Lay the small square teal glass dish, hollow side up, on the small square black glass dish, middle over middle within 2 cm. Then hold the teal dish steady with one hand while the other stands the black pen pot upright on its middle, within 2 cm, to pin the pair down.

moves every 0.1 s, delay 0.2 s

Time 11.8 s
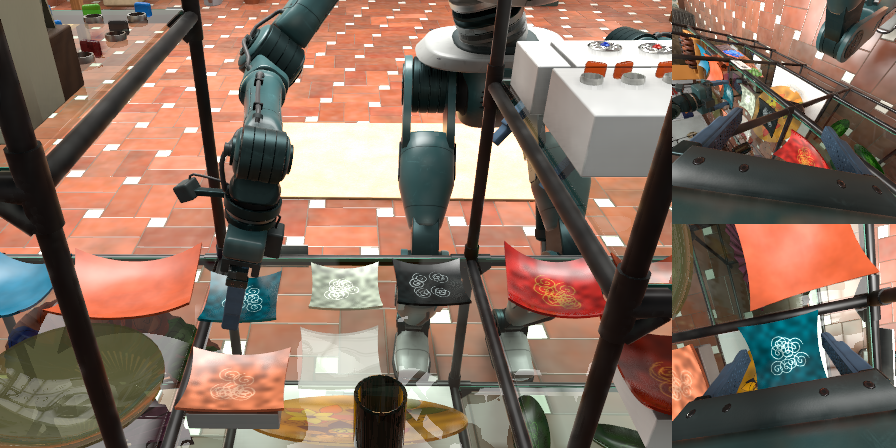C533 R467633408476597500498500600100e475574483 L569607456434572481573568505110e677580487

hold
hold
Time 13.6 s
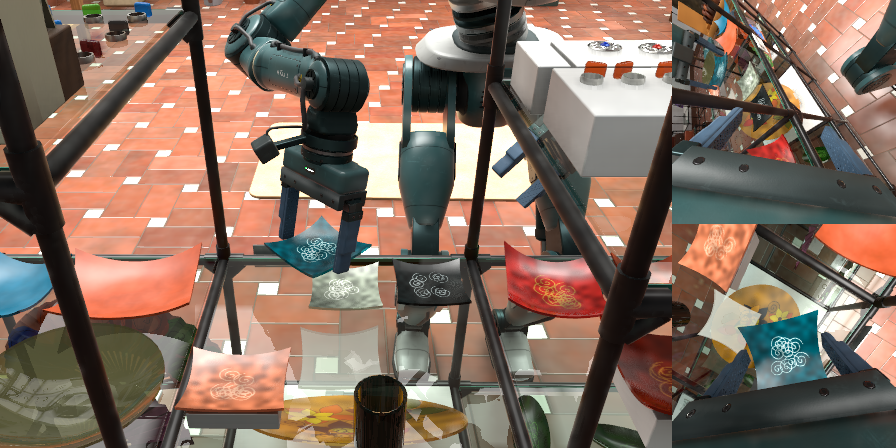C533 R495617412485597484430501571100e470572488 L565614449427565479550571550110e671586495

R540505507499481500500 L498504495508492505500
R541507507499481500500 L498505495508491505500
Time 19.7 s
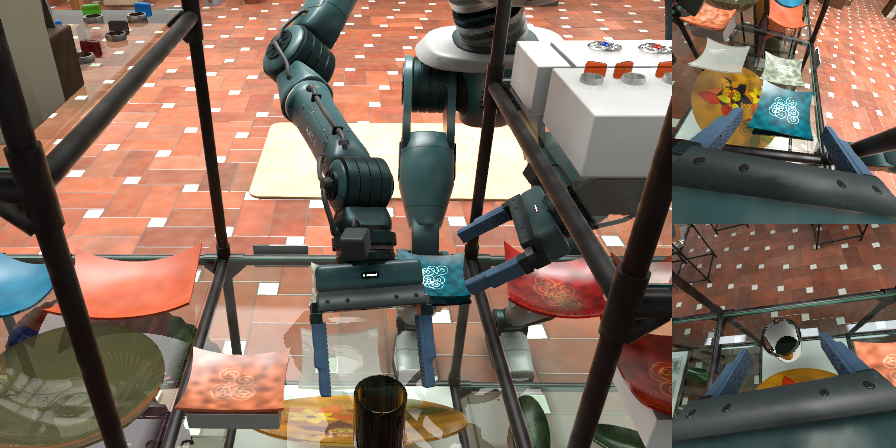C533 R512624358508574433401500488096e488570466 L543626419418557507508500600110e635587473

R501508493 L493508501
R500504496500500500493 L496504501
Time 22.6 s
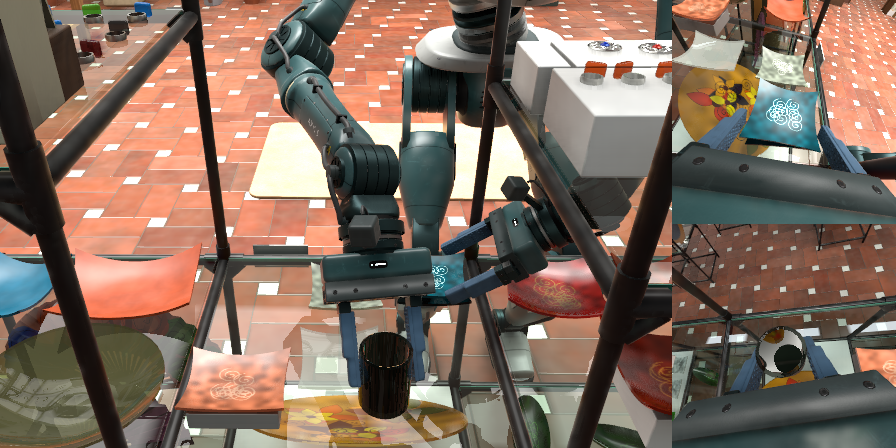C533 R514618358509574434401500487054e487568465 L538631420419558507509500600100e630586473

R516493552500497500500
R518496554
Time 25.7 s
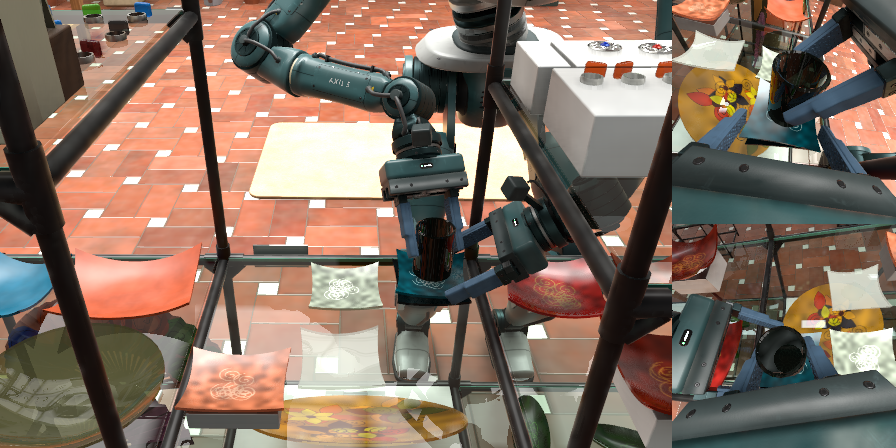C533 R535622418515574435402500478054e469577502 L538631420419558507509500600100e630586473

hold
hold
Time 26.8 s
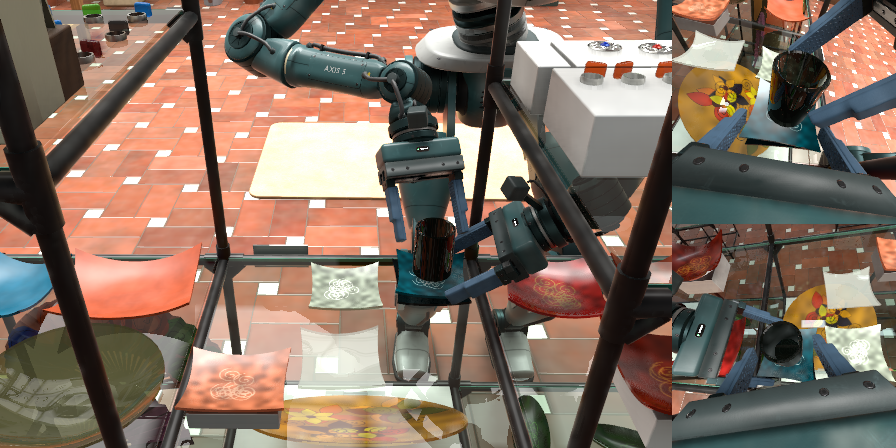C533 R533616423515574435402500478078e467575504 L538631420419558507509500600100e630586473

R493473520
R493477517
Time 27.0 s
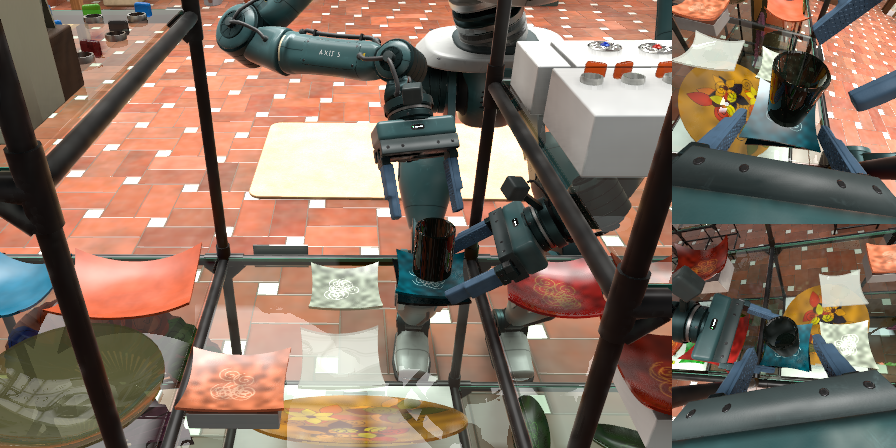C533 R532610428515574435402500478078e463571506 L538631420419558507509500600100e630586473

R495483512
R497490507
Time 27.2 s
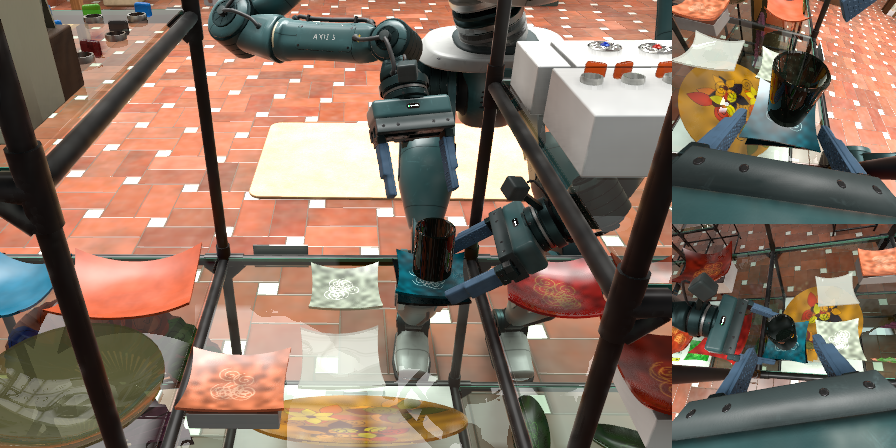C533 R531605431515574435402500478078e460568508 L538631420419558507509500600100e630586473

R499496503
R499499501
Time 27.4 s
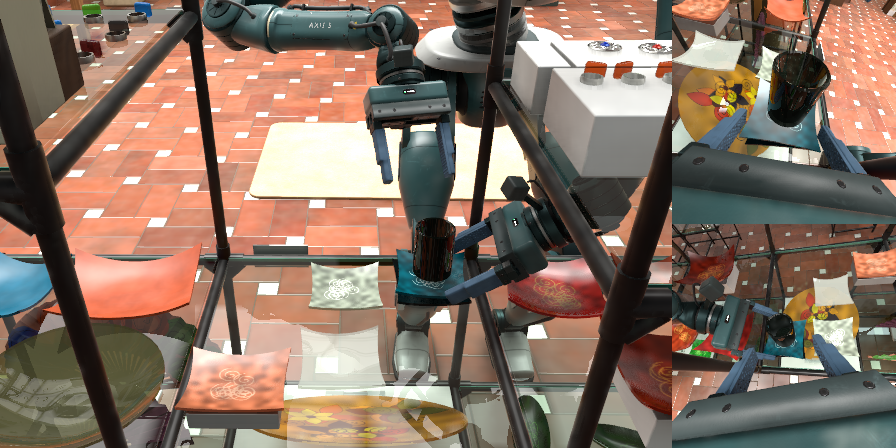C533 R529601434515574434402500478078e457565509 L538631420419558507509500600100e630586473

hold
hold
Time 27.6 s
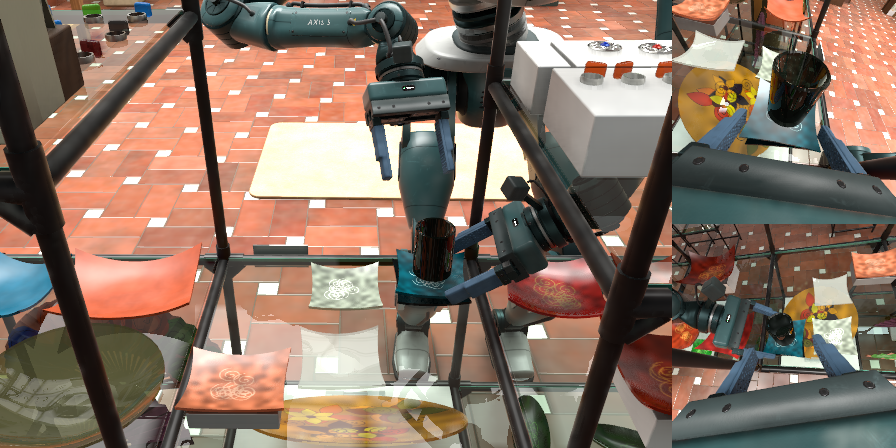C533 R529600434515574435402500478078e457564509 L538631420419558507509500600100e630586473

L500500500500500500514
L500500500500500500507
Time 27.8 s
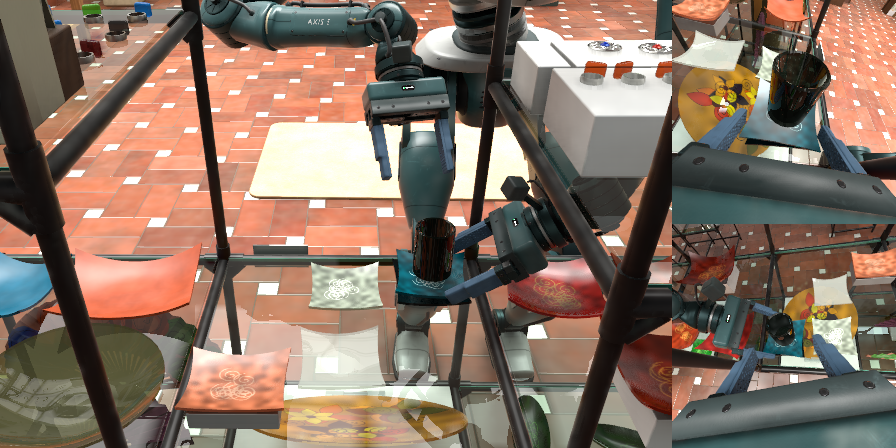C533 R529600434515574435402500478078e457564509 L538631420419558507509500600100e630586473

hold
hold
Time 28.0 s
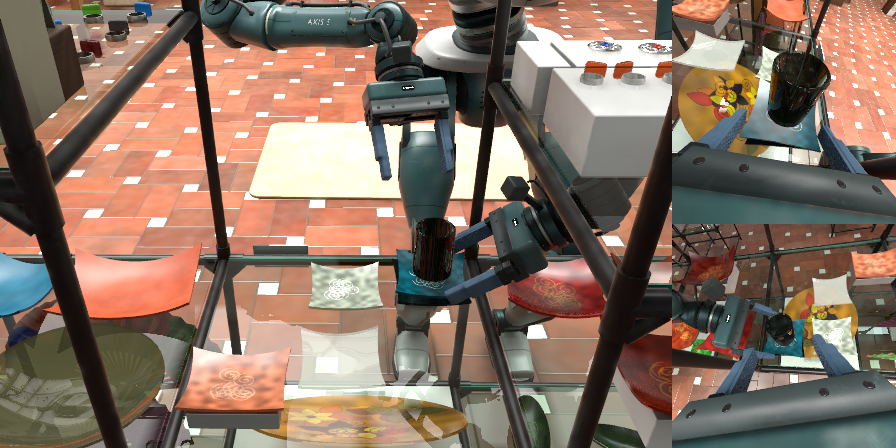C533 R529600434515574435402500478078e457563509 L538631420419558507509500600105e630586473

L502499500
L507494500
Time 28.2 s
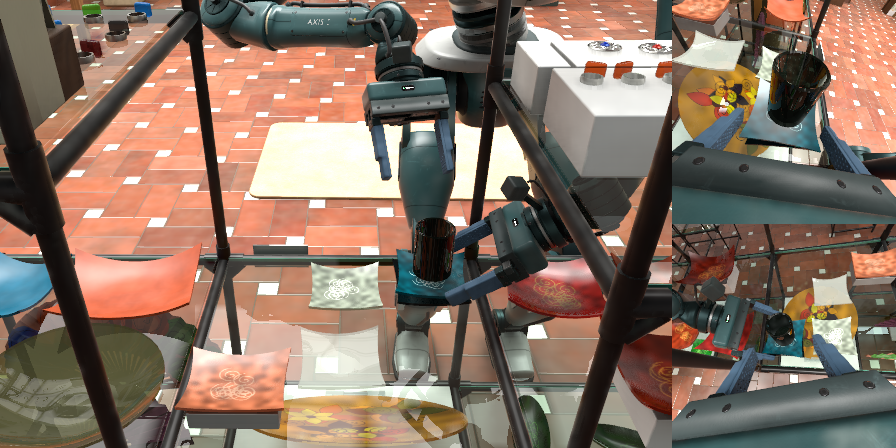C533 R529600434515574435402500478078e457564509 L538631420419558507509500600107e630586473

L516489499
L526482498
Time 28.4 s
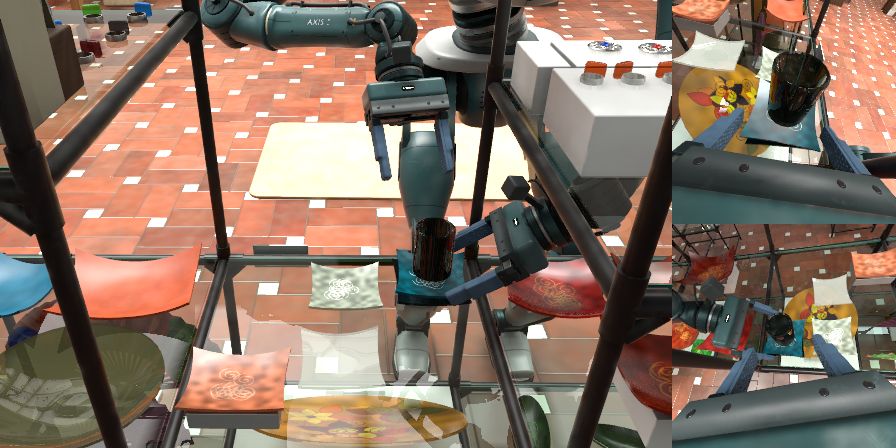C533 R529600434515574435402500478078e457564509 L539630420419558507509500600107e630586473

L534479499
L537479500
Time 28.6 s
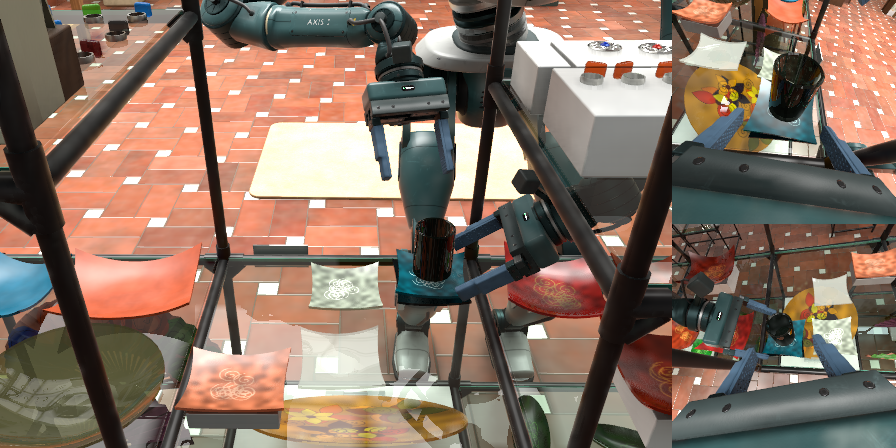C533 R529600434515574435402500478078e457564509 L543627419419558507509500600107e633586473

L534483500
L526488500
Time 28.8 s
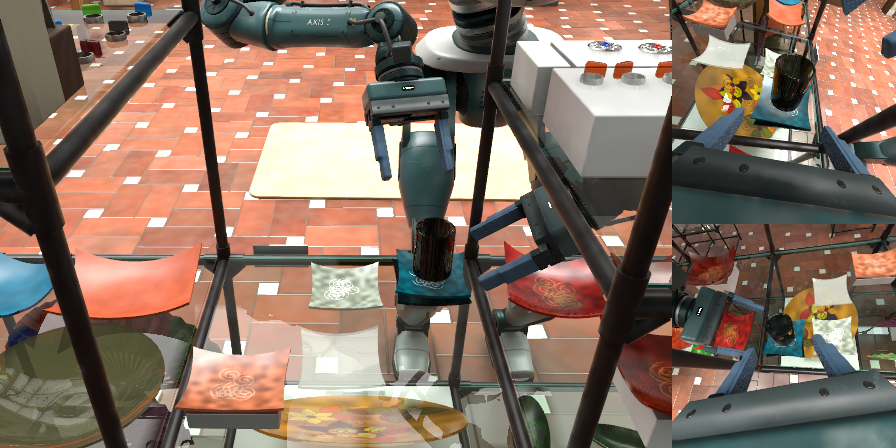C533 R529600434515574435402500478078e457564509 L550623419419558507509500600107e639587474

L516493501
L507497501
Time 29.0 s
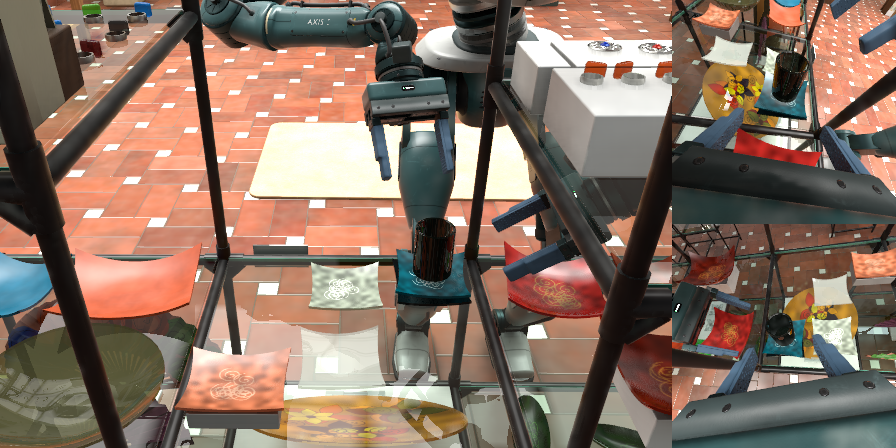C533 R529600434515574435402500478078e457564509 L557619419419558507509500600107e646587475

hold
hold
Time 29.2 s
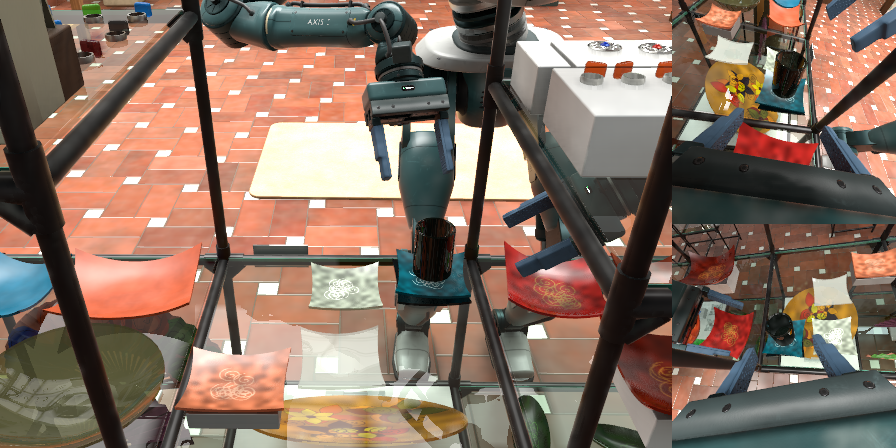C533 R529600434515574435402500478078e457564509 L559618419419558507509500600107e648587476

hold
hold
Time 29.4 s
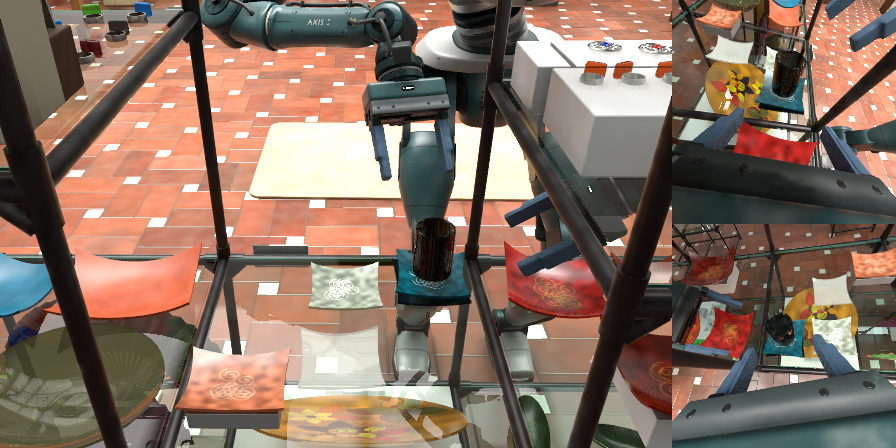C533 R529600434515574435402500478078e457564509 L560618419419558507509500600107e649587476

hold
hold
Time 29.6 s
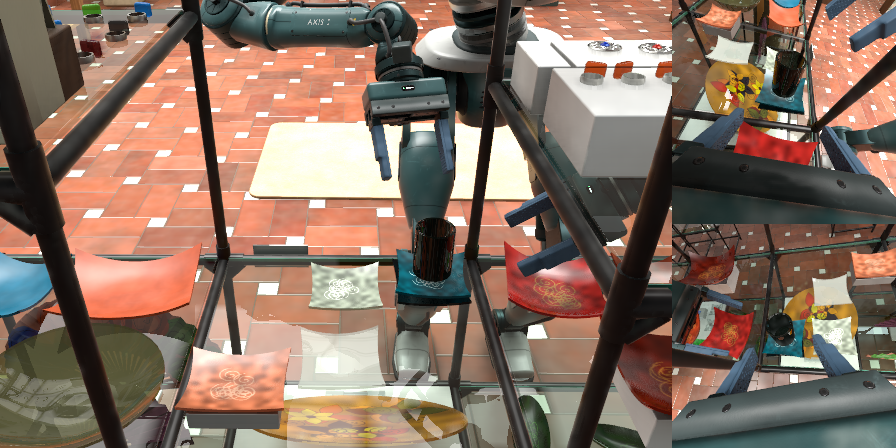C533 R529600434515574435402500478078e457564509 L560618419419558507509500600107e649587476

hold
hold
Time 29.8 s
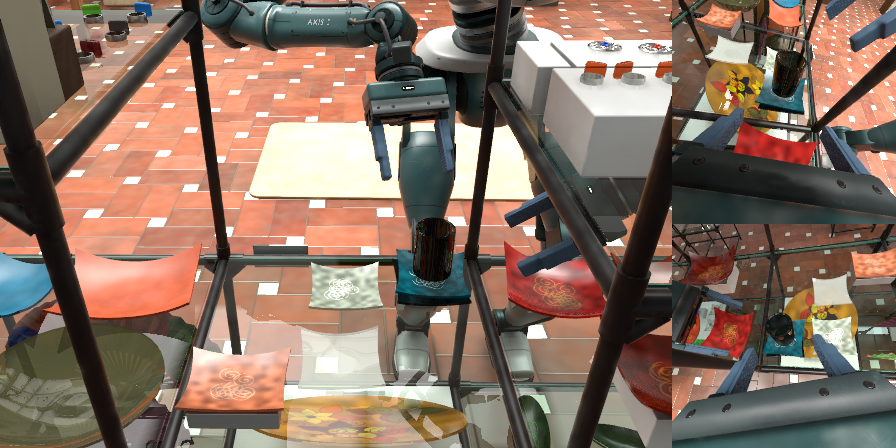C533 R529600434515574435402500478078e457564509 L560618419419558507509500600107e649587476

hold
hold
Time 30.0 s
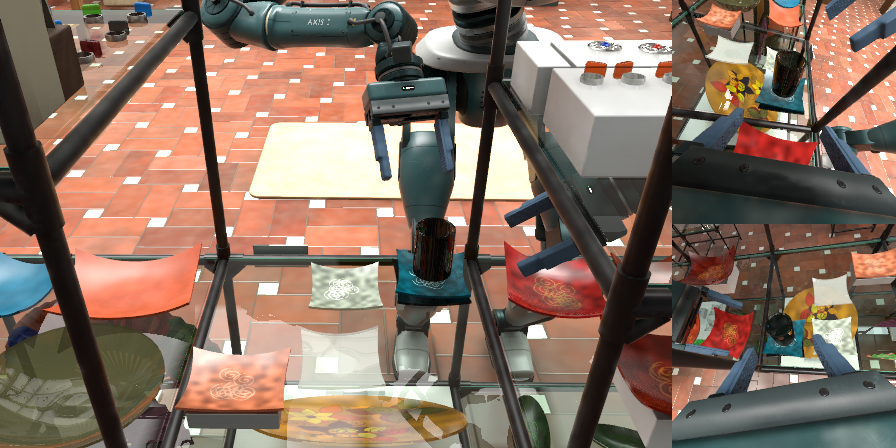C533 R529600434515574435402500478078e457564509 L560618419419558507509500600107e649587476

done
